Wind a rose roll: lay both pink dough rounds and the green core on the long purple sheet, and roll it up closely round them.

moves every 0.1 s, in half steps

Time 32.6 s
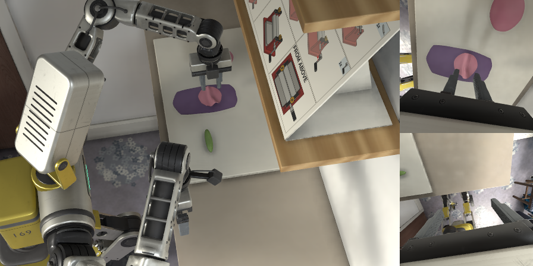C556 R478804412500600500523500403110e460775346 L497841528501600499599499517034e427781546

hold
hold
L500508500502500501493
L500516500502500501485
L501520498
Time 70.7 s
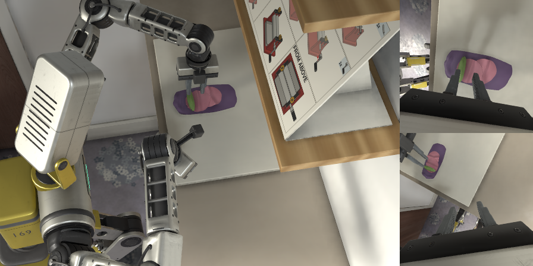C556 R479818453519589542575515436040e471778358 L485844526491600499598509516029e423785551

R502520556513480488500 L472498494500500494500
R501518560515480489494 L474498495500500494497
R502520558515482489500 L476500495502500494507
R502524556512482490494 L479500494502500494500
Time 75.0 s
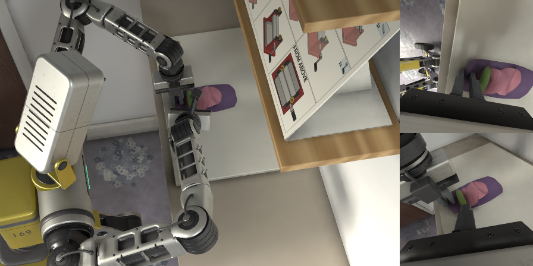C556 R485842511507560579600500491000e488798396 L472853524504600501599496517010e408789560

hold
L504504501500500500497
hold
L504504501500500500497
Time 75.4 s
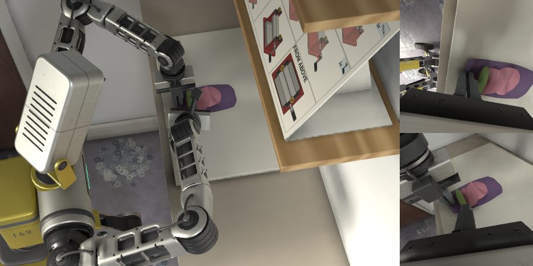C556 R485842511507560579600500491000e488798396 L473853524504600501599496516003e408789559

L506504502
hold
hold
L502504501
L502504501500498500509
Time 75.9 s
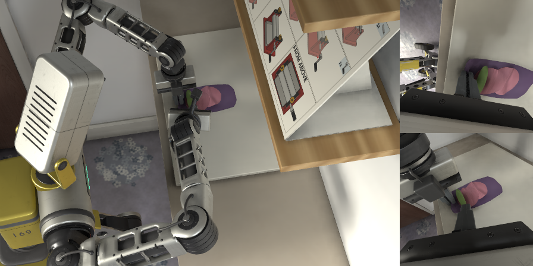C556 R485842511507560579600500491000e488798396 L473853525504600501599496516003e409789559

hold
L502504501500500500500
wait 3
L502500501
R500498500 L502498501499500502500
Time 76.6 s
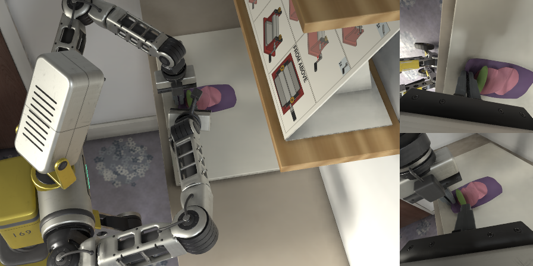C556 R485842511507560579600500491000e488798396 L474853525503600501599496516004e409789559

L502494501
L504492501499500502500
L506490502
L506490500499500502500
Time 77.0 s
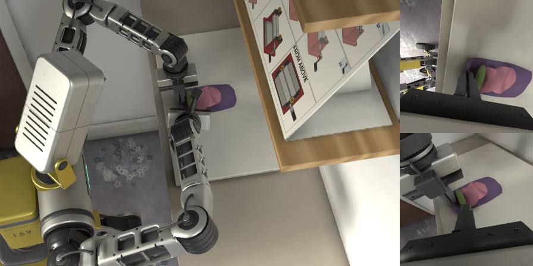C556 R485842511507560579600500491000e488798396 L474851525502600500599498516004e410788559

L506490500499500504500
R498500499 L506490500498500506500
L508490501498500506500
R500498500 L510490502500500506500
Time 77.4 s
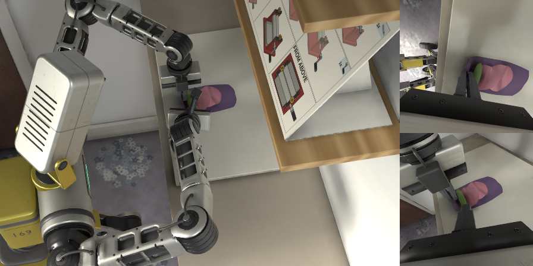C556 R485842511507560579600500491000e488798396 L476849525498600499599502516004e412787557

L510490502500500506500
L512492502500500506500
L515492501500500506500
L515492501497500507500
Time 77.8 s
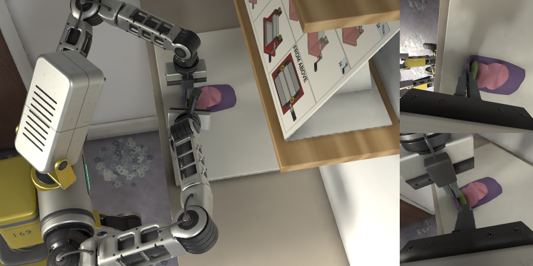C556 R485841511507560579600500491000e488798396 L478847525494600499598506517004e416785555

L514494503497500507500
L516496504499500508500
L514496503499500508500
L512498502500500506500
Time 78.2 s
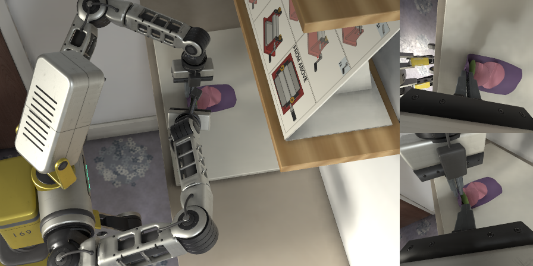C556 R485841511507560579600500491000e488798396 L482846526487599497598513516004e421785552

L512498502
R502500501 L514500503499500502500
L513500505
L509500504
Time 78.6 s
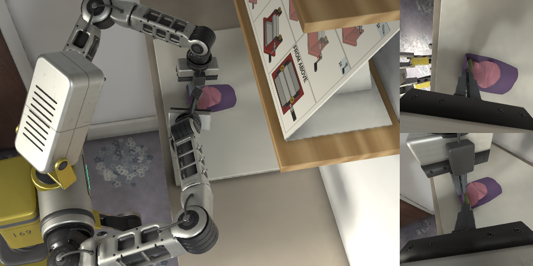C556 R485841511507560579600500491000e488798396 L484846527486599497598514516004e424785551

R499498502 L508500501
L509500499
R500500504 L510500502
R502500505 L510500502
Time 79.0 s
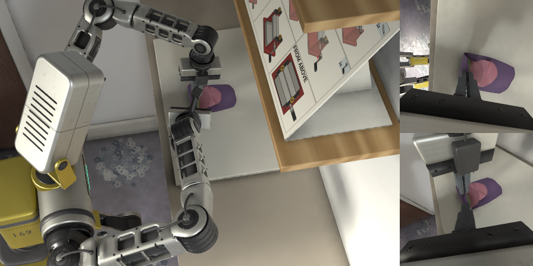C556 R485841512507560579600500491000e488798397 L486846527486599497598514516004e425785550

R504502508 L508502501
R505502510 L508502501
R504500512 L507502503
R504500512 L508502501
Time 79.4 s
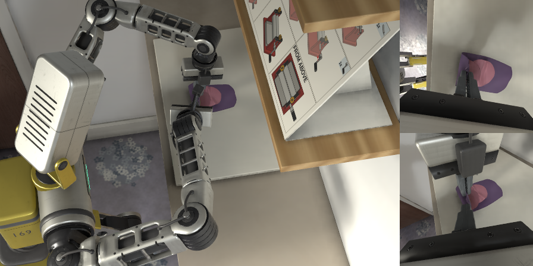C556 R486841514507560579600500491000e488799398 L488846527486599497598514516004e427785549

R503500510 L506502500
R503500510 L506502500
R502500505
hold
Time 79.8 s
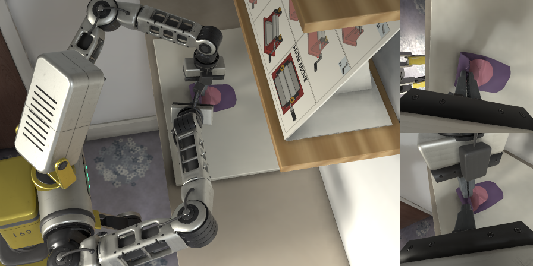C556 R486842515507560579600500491000e488799400 L489846527486599497598514516004e428785549

hold
hold
R501504509
R500508517
R499510521
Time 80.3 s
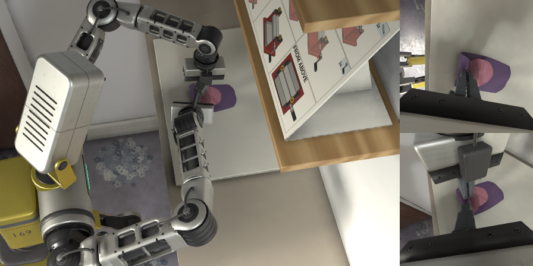C556 R487842517507560579600500491000e487800402 L489846527486599497598514516004e428785549

R500508517
R501508513500502500500
R500508511
R501508509
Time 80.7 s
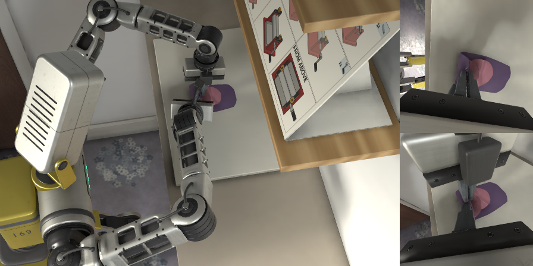C556 R487844520508560579600500490000e487801405 L489846527486599497598514516004e428785549

R502508507
R502506505
R503506503
R501506503
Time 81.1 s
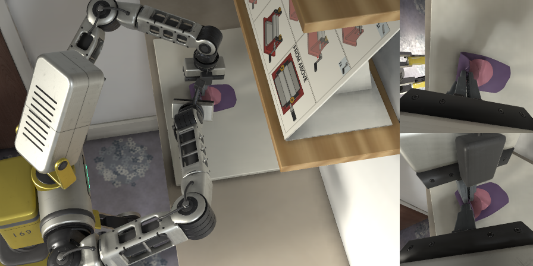C556 R487845521508560579600500490000e487802406 L489846527486599497598514516004e428785549

R501504503
R502502501
hold
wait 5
R500502500
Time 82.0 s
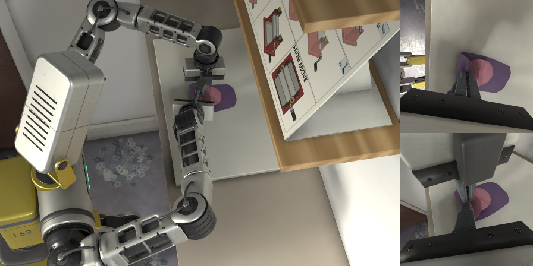C556 R487846521508560579600500490000e487802407 L489847527486599497598514516004e428785549

R500504500 L500500500500500500515
L502500501501500498505
L506498502500500494494
L506498502499498491500
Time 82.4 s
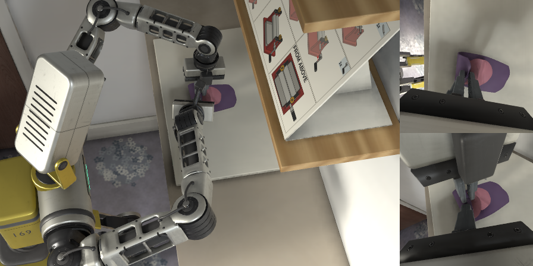C556 R487846521508560579600500490000e487802407 L489846527488599497598512516012e427785549

L504496501499498491506
L502494501495500490500
L500490500492500488506
L500488500490500488500
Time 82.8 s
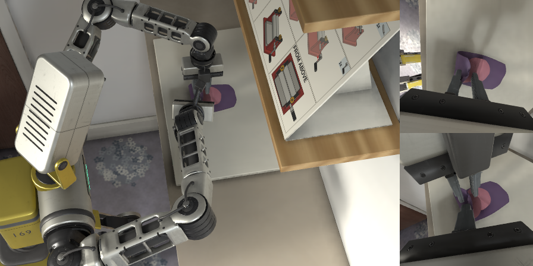C556 R487846521508560579600500490000e487802407 L490845528496600494598505517024e423786552

L497488501490500488505
L496492500493500491500
L494496500493500495505
L494498500494500500500
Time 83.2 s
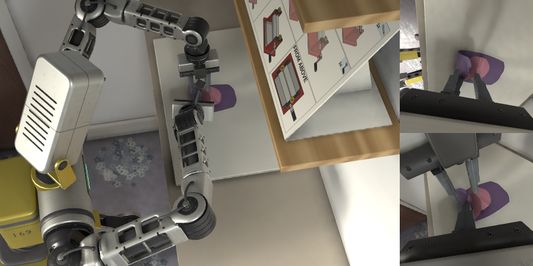C556 R487846521508560579600500490000e487802407 L489843528502599488599500517034e419787555

L492498499494500500504
L488498498494500500500
L486500497494500500500
hold
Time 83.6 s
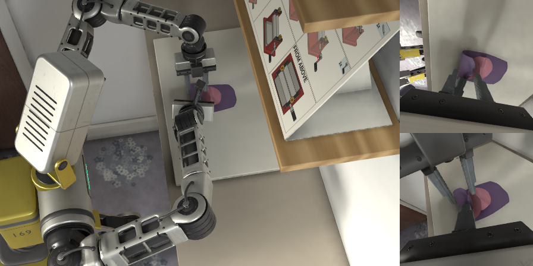C556 R487846521508560579600500490000e487802407 L487843527502599483599500517038e416788556

hold
L500500500
hold
L498500499
L492500499
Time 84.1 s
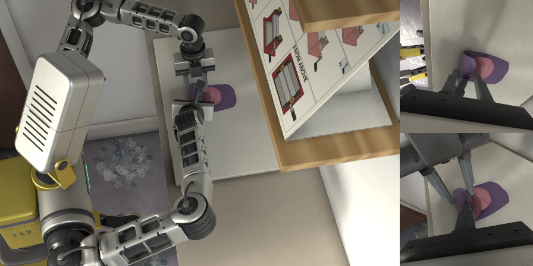C556 R487846521508560579600500490000e487802407 L486843527502598483599500517038e416788557

L486502497
L484504496
L485504499
L489506500
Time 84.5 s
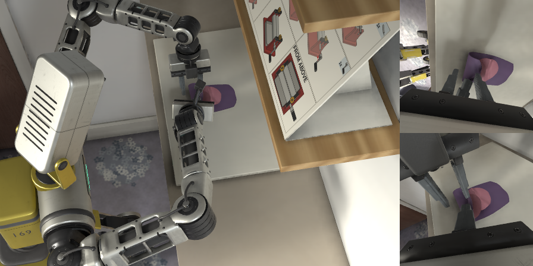C556 R487846521508560579600500490000e487802407 L483844527503598483599500517038e413789558

L494508500
L496512499
L498512499
L502510501
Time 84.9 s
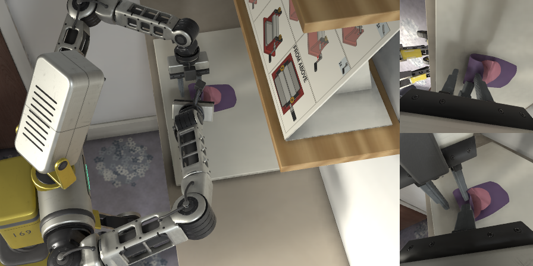C556 R487846521508560579600500490000e487802407 L482846526502598483599500517038e412790558

L504506501
L506504502
L508502501
L508504501
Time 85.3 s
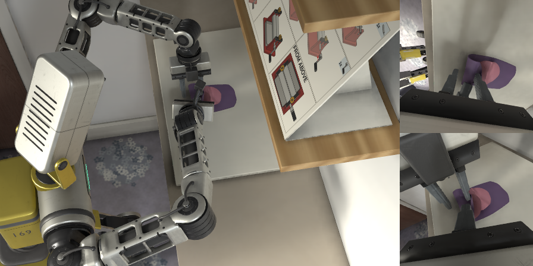C556 R487846521508560579600500490000e487802407 L484847527502598483599501517038e413790558

L508506501
L506508500
L506510500
L504510501
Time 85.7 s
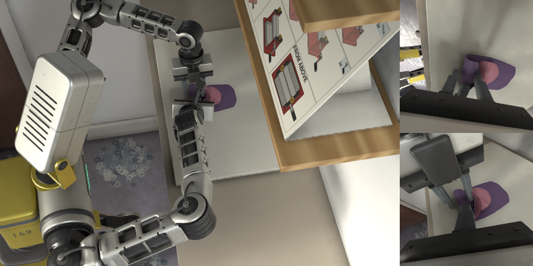C556 R487846521508560579600500490000e487802407 L485849527502598483599500517038e415790558

L500508500
L500506500
L500506500
L500508500
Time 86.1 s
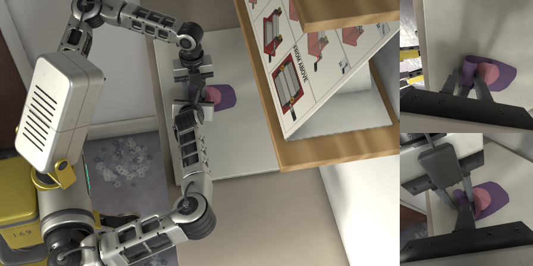C556 R487846521508560579600500490000e487802407 L485850527502599483599500517038e415791558

L501508498
hold
hold
hold
L502500501501500498495
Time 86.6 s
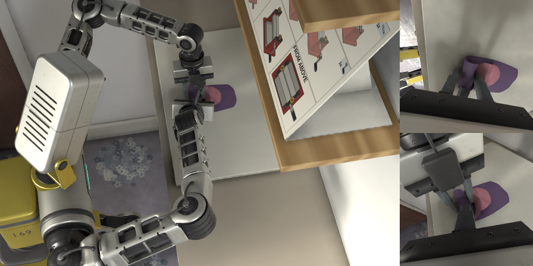C556 R487846521508560579600500490000e487802407 L485851527503599483599500517038e415791558

L504502501501500498490
L504502501
hold
L502500501
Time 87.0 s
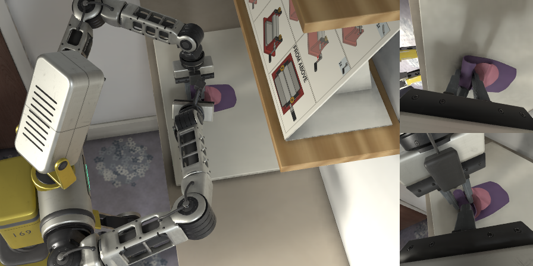C556 R487846521508560579600500490000e487802407 L486851527503599483599500517028e415791558

L502500501500500500497
hold
L500502500500500500497
hold
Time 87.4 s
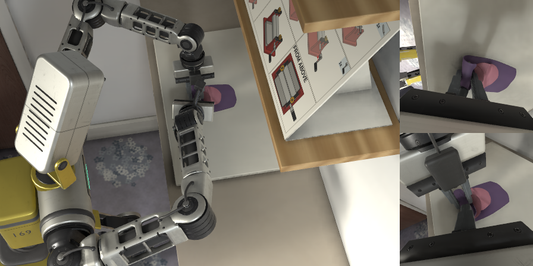C556 R487846521508560579600500490000e487802407 L486851527503599483599500517023e416791558

L502500501500500500497
hold
L502502501
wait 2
R501494498
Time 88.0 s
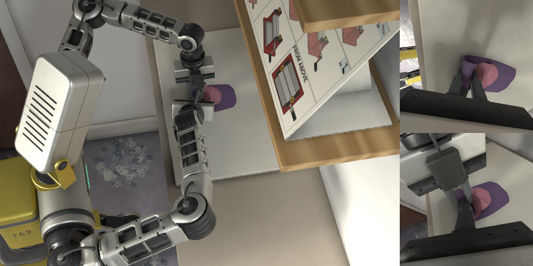C556 R487846521508560579600500490000e487802407 L486851527503599483599500517021e416791558

R500488496
R501486492
R502488490500498500500 L500500500499500502500
R502492488 L498498499498500506500
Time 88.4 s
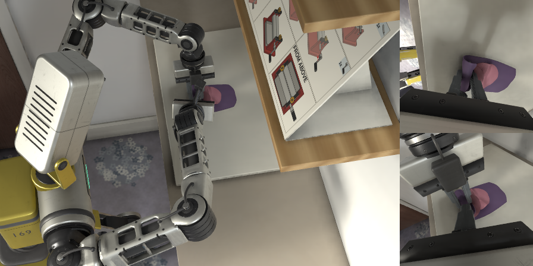C556 R487844520508560579600500490000e487801405 L486851527503599483599500517021e416791558

R501496485 L496496499498500512500
R501496479 L494496498496500516500
R500500500 L500500500500500500500
hold
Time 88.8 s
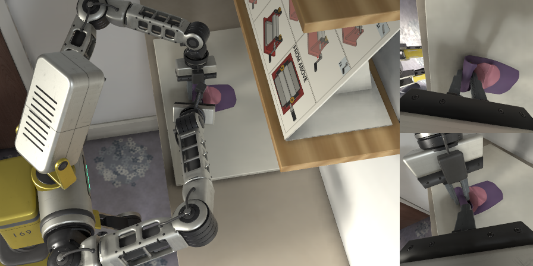C556 R488843517507560580600500491000e488801402 L486850527497598482598506517020e418790557

hold
hold
hold
R501498492 L498498499500500506500
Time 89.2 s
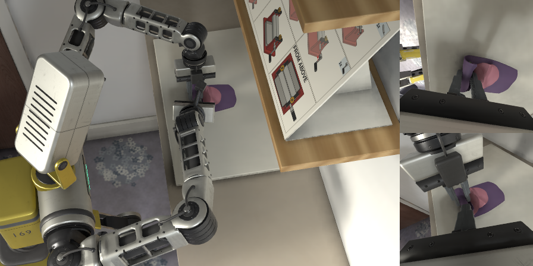C556 R487843518507560579600500491000e488801403 L486850527499598482599504517020e417790557

R501496481 L497494497498500512500
R503494475 L496494494497500514500
R503496475 L493494495497500514500
R501498479 L493494497499500515500
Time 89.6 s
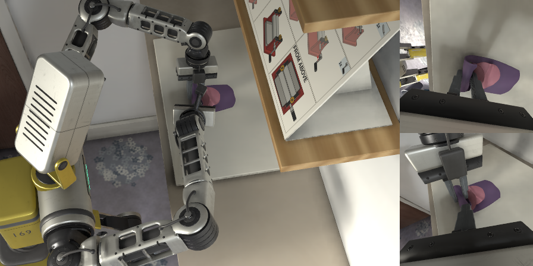C556 R488843514507560579600500491000e488800399 L485849526490598480598514517020e421790555

R503498482 L493496497498500516500
R501498485 L493498497497500518500
R502498490 L490498498497500520500
R498500493 L486496497497500520500
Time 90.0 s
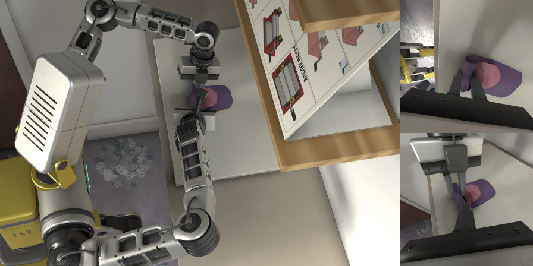C556 R488842511507560579600500491000e489800395 L483849526477595479595527516020e425789553

L484496498497500520500
L484496498496500522500
R501500498 L484498498496500522500
L484498496496500522500
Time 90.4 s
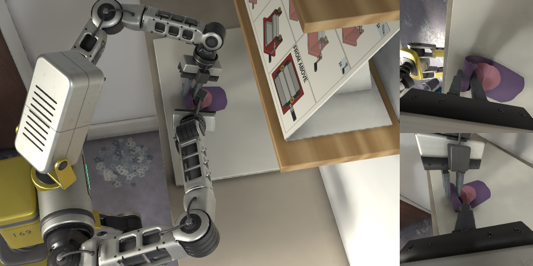C556 R488842510507560579600500491000e489800395 L480848525463590476590541515020e429790550

R498500499 L482498497497500520500
R498500499 L484498498497500518500
L485496499496500516500
R498502499 L488496498496500516500
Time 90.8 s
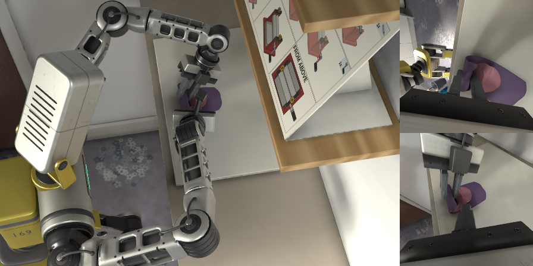C556 R488842510507560579600500491000e489800395 L476847525451583474583553514020e432791549

R498502499 L486498497496500516500
R498502499 L486500497498500516500
L486500497498500516500
R498502499 L488500498498500516500
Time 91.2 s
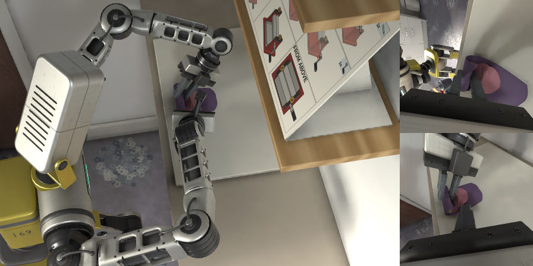C556 R487843510507560579600500491000e489800395 L473847524442576472576563513020e435793548

R498504499 L487498500496500516500
R500504500 L486498497496500516500
R501504498 L486500497498500516500e511496487
hold
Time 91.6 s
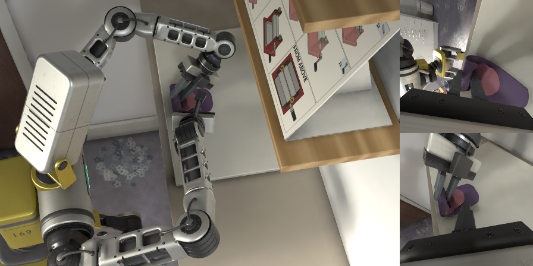C556 R487843510507560579600500491000e489800395 L471847524433568471568572512020e437793546

hold
R499500502
hold
hold
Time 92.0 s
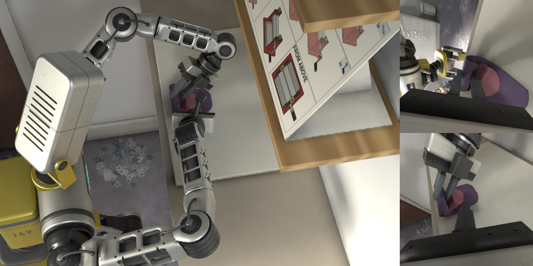C556 R487843510507560579600500491000e489800395 L470847524432568471568573512020e438793546

L502502501
L504504501499500497500
L506504502500502496500
L506504502500500494500
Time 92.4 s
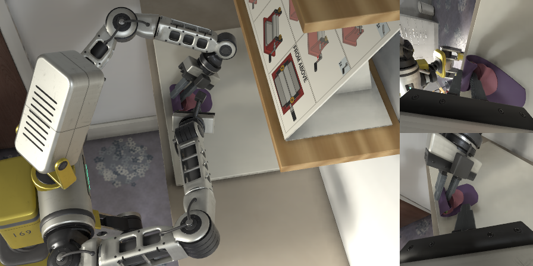C556 R487843510507560579600500491000e489800395 L471848524434569471569571511020e438793546

L506502500502500494500
L506502502502500494500
L504502501500500494500
L504502501500500494500
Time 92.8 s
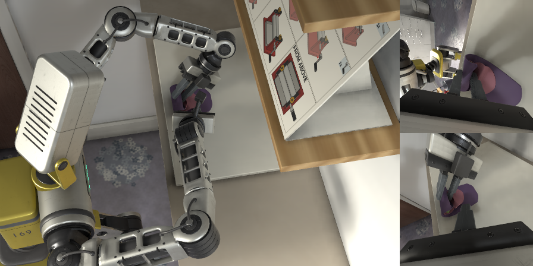C556 R487843510507560579600500491000e489800395 L472848524437572471572568512020e437793546

L504502501502500494500
L504502500502500494500
hold
hold
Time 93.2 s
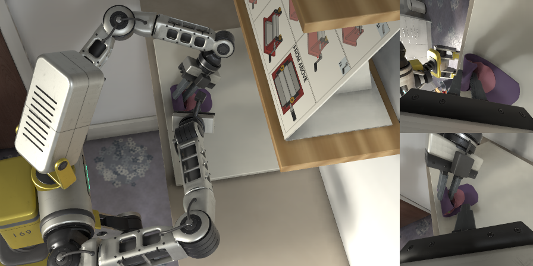C556 R487843510507560579600500491000e489800395 L473848524439574472574566513020e436792546

hold
L502502501501500492500
L504502501503500482505
L506500502504500478500
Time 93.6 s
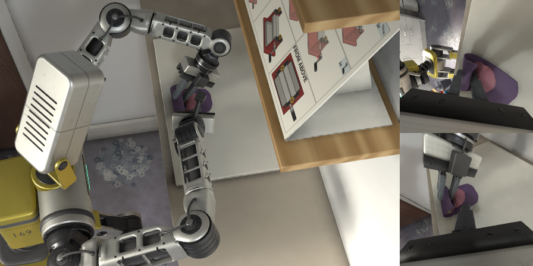C556 R487843510507560579600500491000e489800395 L473848524445579473579559513025e434791548

L506500502504500478503
L508502501504500478500
L506500500505500476500
L508498501505500474500
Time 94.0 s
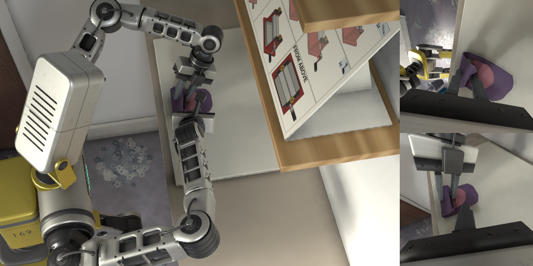C556 R487843510507560579600500491000e489800395 L475849525459588476588545515024e428789551

L507498503506502472506
L510498502509502471500
L512496502509502471503
L512496502509500471500
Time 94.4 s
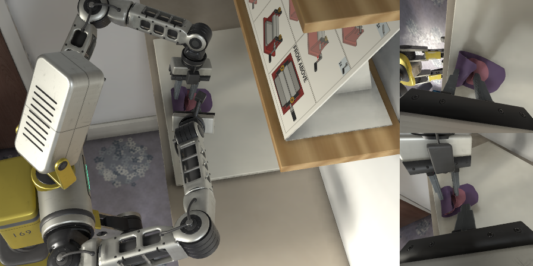C556 R487843510507560579600500491000e489800395 L477848525479596482596524516034e420787554

L515496501511500472500
L513494500510500474500
L512494502509502476504
L512496502507500481500
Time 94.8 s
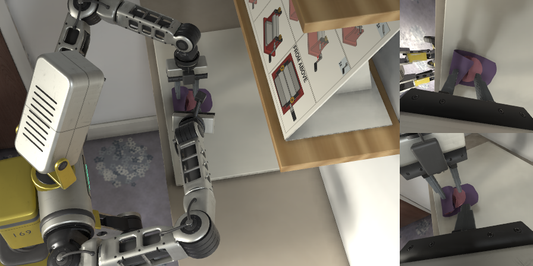C556 R487843510507560579600500491000e489800395 L480847526497599489599505516038e414785556

L513498500507500488500
L510498502505500493500
L507500503
L508500501
